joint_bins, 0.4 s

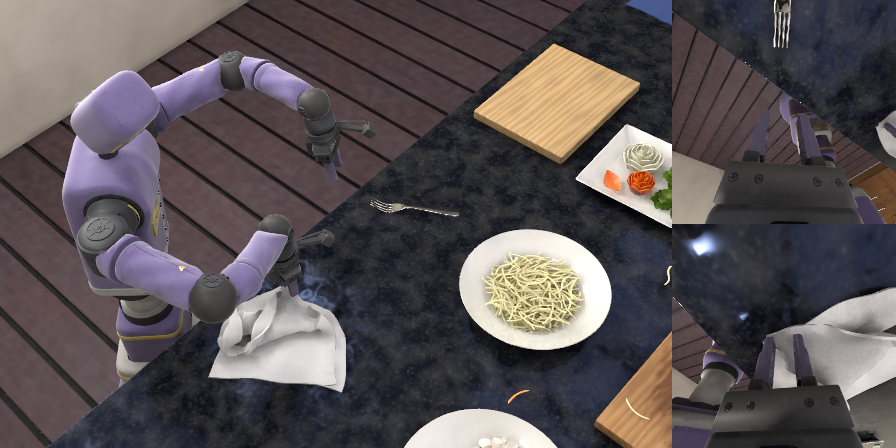R joints 97 40 -107 111 -95 73 40, 346 -101 29, 5 2 -100, 52 -85 0, 20. L joints 99 37 -89 83 88 -86 31, 449 134 122, 17 -5 -99, -26 -96 0, 31. Torso joints 401. Camera 503 -1168 1440, -3 66 -75, 100 -3 -6

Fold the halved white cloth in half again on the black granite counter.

143 129 139 133 145 143 129 164 128 128 128 128 128 128 128 115 128
